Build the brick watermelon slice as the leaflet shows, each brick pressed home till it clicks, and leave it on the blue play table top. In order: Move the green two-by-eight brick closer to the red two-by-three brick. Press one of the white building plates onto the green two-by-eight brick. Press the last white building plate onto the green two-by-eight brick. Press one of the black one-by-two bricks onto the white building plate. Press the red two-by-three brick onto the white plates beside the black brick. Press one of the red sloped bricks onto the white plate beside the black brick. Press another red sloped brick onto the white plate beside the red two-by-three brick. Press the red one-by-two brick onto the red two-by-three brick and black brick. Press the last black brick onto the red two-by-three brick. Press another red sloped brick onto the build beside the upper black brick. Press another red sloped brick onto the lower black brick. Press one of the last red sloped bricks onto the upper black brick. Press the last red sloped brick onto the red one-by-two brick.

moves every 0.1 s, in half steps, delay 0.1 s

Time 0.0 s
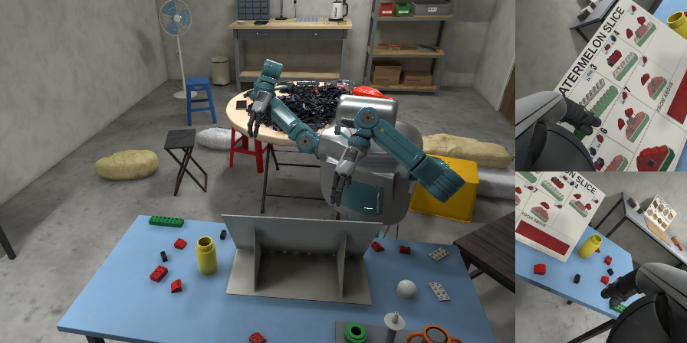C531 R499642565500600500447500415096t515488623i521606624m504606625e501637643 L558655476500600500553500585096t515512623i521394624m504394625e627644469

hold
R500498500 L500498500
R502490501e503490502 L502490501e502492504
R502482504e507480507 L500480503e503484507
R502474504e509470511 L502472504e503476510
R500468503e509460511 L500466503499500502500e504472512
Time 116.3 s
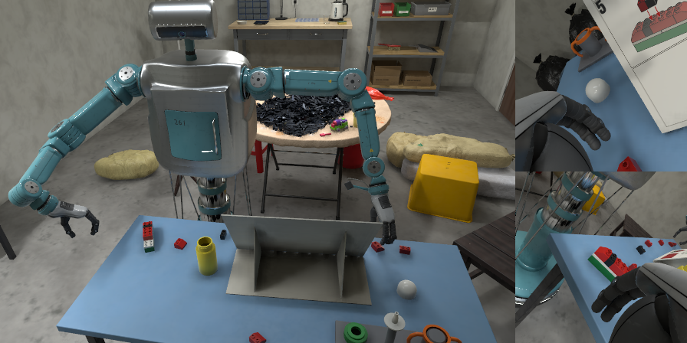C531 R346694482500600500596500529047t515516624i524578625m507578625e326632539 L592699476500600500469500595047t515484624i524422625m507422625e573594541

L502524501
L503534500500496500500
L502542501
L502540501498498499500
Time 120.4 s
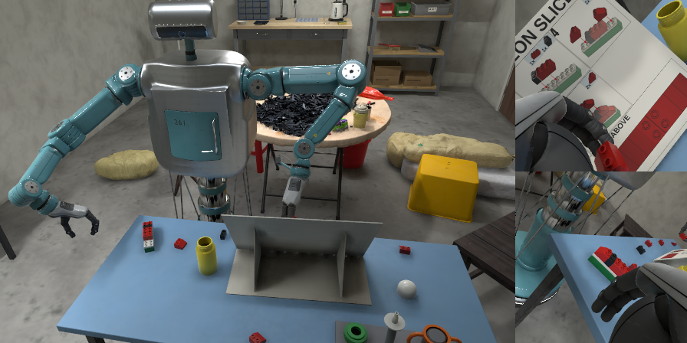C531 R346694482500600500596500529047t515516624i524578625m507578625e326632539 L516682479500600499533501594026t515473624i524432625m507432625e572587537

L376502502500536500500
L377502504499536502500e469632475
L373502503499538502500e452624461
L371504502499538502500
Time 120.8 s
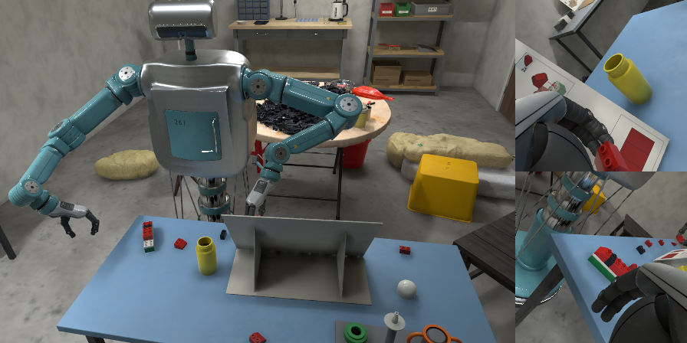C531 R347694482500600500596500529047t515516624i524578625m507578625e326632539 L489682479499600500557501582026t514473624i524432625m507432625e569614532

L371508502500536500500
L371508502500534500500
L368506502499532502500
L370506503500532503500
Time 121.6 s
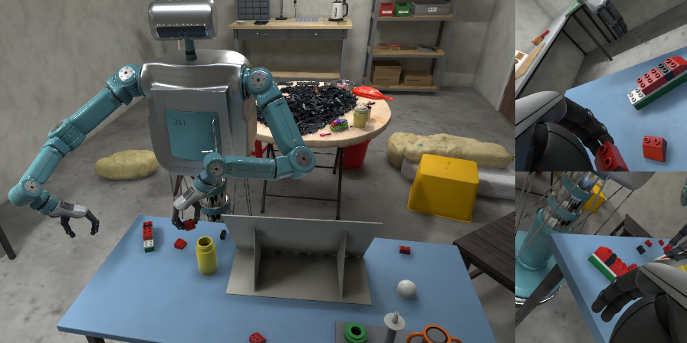C531 R347694482500600500596500529047t515516624i524578625m507578625e326632539 L433686481499600501589500545026t514473624i524432625m507432625e528649509

L374520504499524502500
L382522504499520502500
L397524503500516503500e409488480
L424524500500512503500e434484482
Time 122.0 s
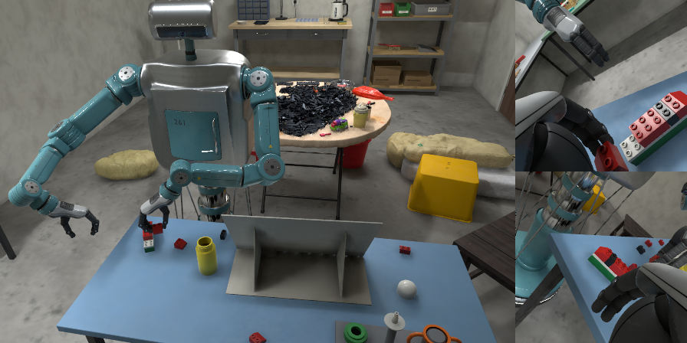C531 R346694482500600500596500529047t515516624i524578625m507578625e326632539 L405691482499600501596500528026t514473624i524432625m507432625e499650502

L461520497
L487518498
L497520500
L500520500
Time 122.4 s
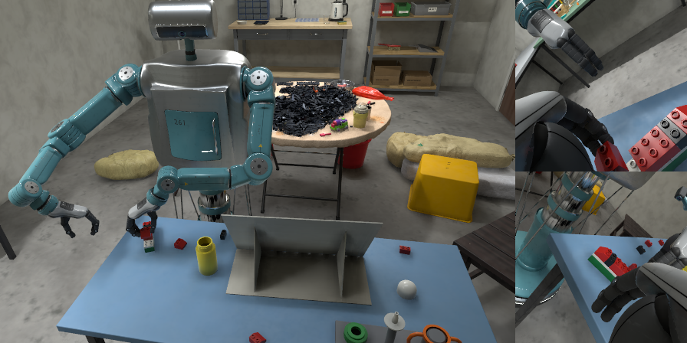C531 R347694482500600500596500529047t515516624i524578625m507578625e326632539 L399695482499600501597501525026t514473624i524432625m507432625e494649501

L501514498
L501510498
L501506498
L500504500
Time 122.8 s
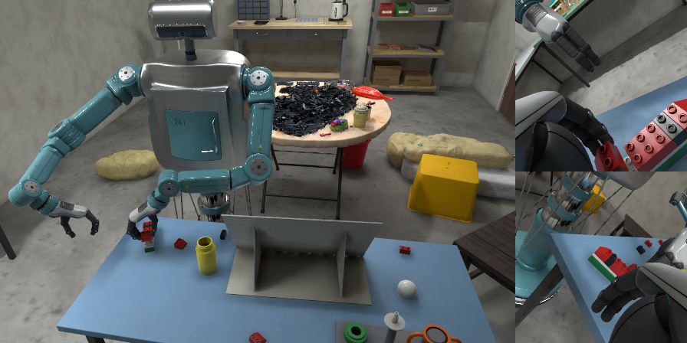C531 R347694482500600500596500529047t515516624i524578625m507578625e326632539 L399698482498600501597501525026t514473624i524432625m507432625e494650502

hold
hold
hold
L500504500498498499500
L500510500
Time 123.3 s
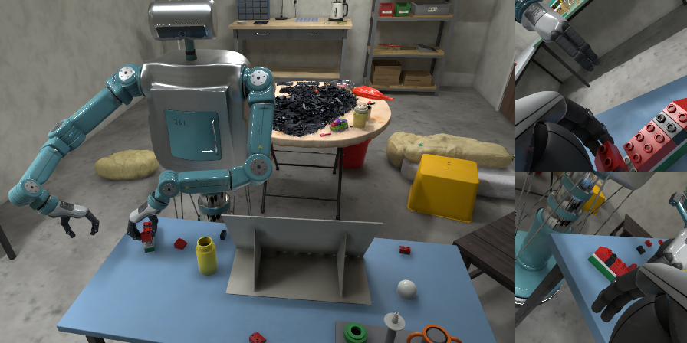C531 R346694482500600500596500529047t515516624i524578625m507578625e326632539 L399698482498600501597501526026t514473624i524432625m507432625e493650502

L500516503498498499500
L500516503
L500514503
L499512502
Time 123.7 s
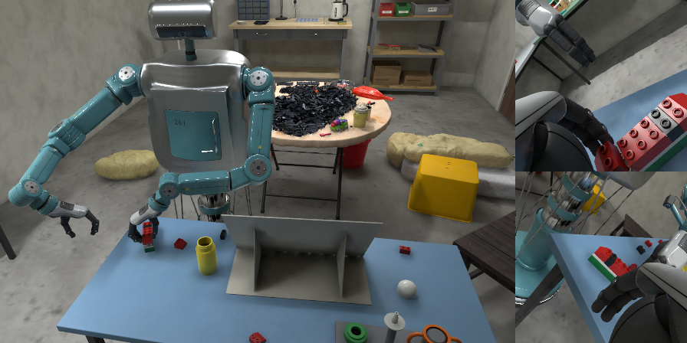C531 R346694482500600500596500529047t515516624i524578625m507578625e326632539 L399701482499600500596501527026t514473624i524432625m507432625e493651504

L499510502
L500508503
L500506503
L502506501
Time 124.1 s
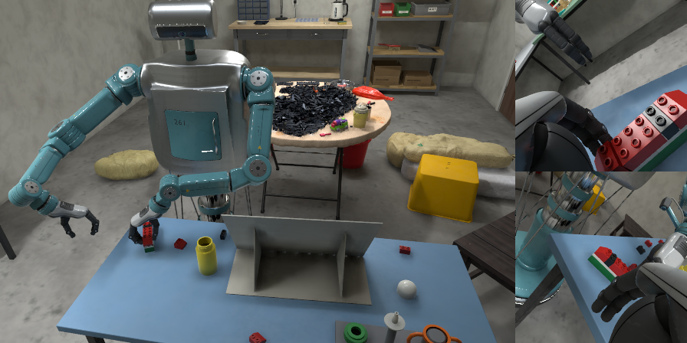C531 R346694482500600500596500529047t515516624i524578625m507578625e326632539 L399703483499600500596501527026t514473624i524432625m507432625e493652504

hold
hold
L502498501
L502494501
L500494500
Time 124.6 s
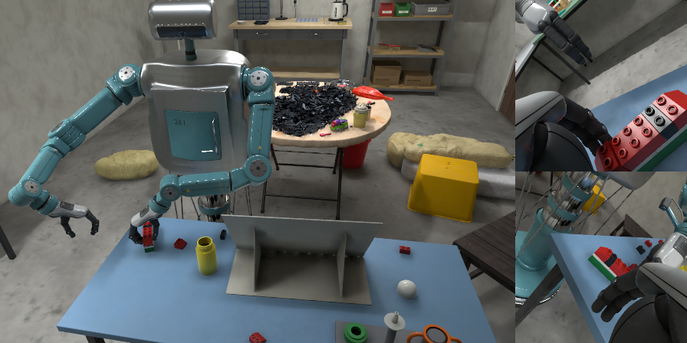C531 R346694482500600500596500529047t515516624i524578625m507578625e326632539 L399703483499600500596501527026t514473624i524432625m507432625e493652505

L500498500500498500500
L499502502
L499506502
L500506500
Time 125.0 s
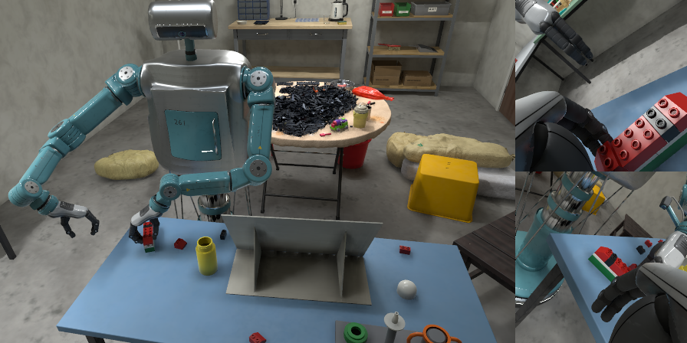C531 R347694482500600500596500529047t515516624i524578625m507578625e326632539 L399703483499600500596501528026t514473624i524432625m507432625e493652505

L500506500
hold
hold
L500496500
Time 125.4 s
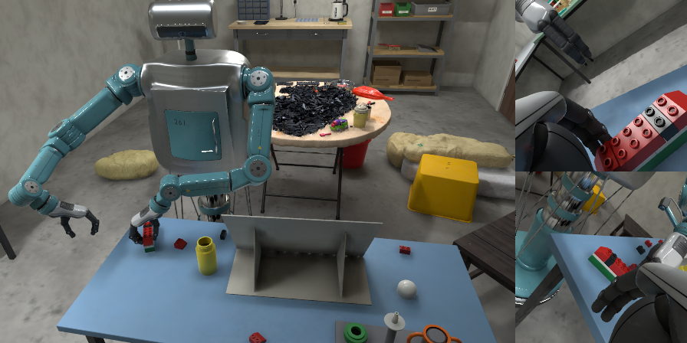C531 R347694482500600500596500529047t515516624i524578625m507578625e326632539 L399704483499600500596501528026t514473624i524432625m507432625e493652505

L500492500
hold
L498498499500502500500
L498502499
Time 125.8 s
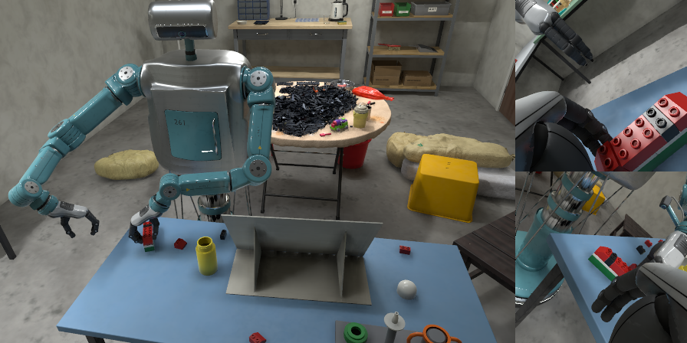C531 R346694482500600500596500529047t515516624i524578625m507578625e326632539 L399703483499600500596501528026t514473624i524432625m507432625e493652505

L500506500
L502506501
L502506501
hold
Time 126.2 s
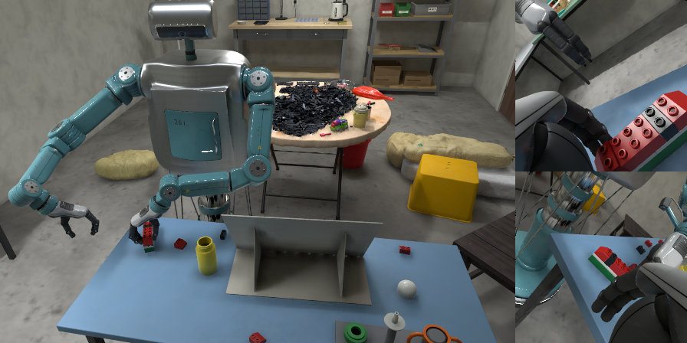C531 R346694482500600500596500529047t515516624i524578625m507578625e326632539 L399704483499600500596501527026t514473624i524432625m507432625e493652505

hold
L500498500
L500492500
L498492499
hold
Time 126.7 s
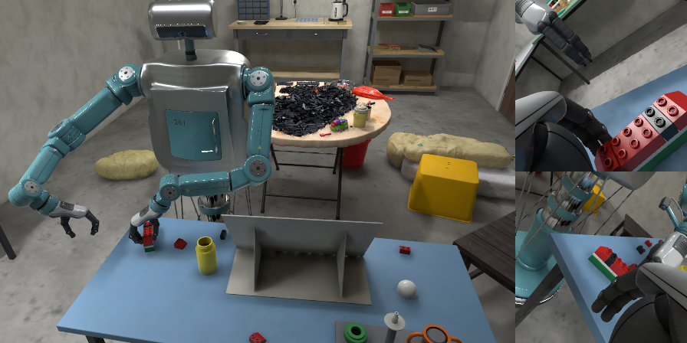C531 R346694482500600500596500529047t515516624i524578625m507578625e326632539 L399703483499600500596501527026t514473624i524432625m507432625e493652505

L500502497
L500506497
L500506500
L502506501
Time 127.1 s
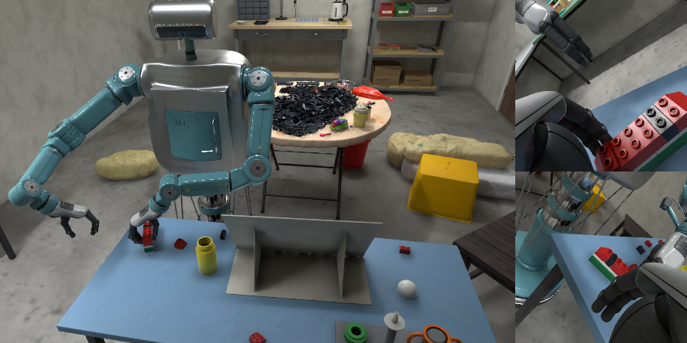C531 R347694482500600500596500529047t515516624i524578625m507578625e326632539 L399703482499600500596501527026t514473624i524432625m507432625e493652505

hold
hold
L500498500
L500494500t503480494i499509497m499510496
L500492500500502500500
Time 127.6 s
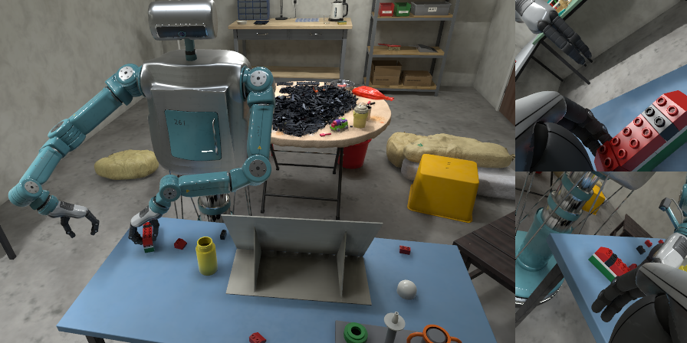C531 R346694482500600500596500529047t515516624i524578625m507578625e326632539 L399704483499600500596501527026t514473624i524432625m507432625e493652505

L498496499
L498502499
L498506499
L500506500
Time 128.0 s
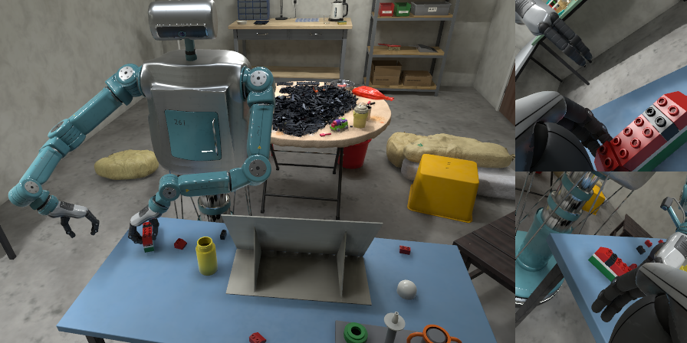C531 R347694482500600500596500529047t515516624i524578625m507578625e326632539 L399703482499600500597501526026t515474624i524432625m506432625e493652504

L502506501
hold
hold
L500506500
L500510500
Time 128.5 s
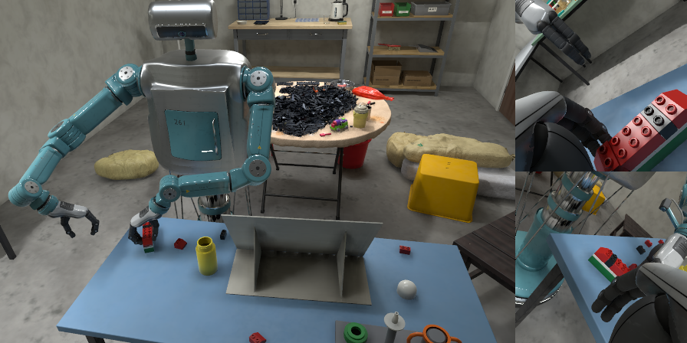C531 R346694482500600500596500529047t515516624i524578625m507578625e326632539 L399704482499600500597501526026t515473624i524432625m506432625e493652505

L502512501
L503516500
L503518500
L502518501
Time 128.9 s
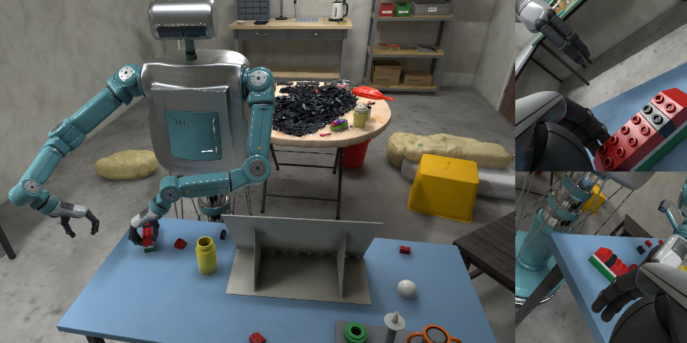C531 R347694482500600500596500529047t515516624i524578625m507578625e326632539 L399705482499600500597501526026t515474624i524433625m506433624e493652505

hold
L503516502
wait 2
L503518502
L502522501
hold
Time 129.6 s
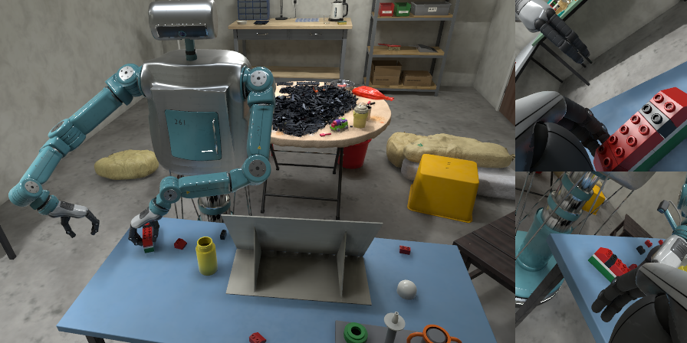C531 R347694482500600500596500529047t515516624i524578625m507578625e326632539 L399705482498600499597502526026t515474624i524433624m506433624e492652505

L502522501
hold
L503522502
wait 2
L503516502t501489497i500504499m500504499
L503510502t500499500i500501500m500501500
L503504502t500501500i500499500m500499500
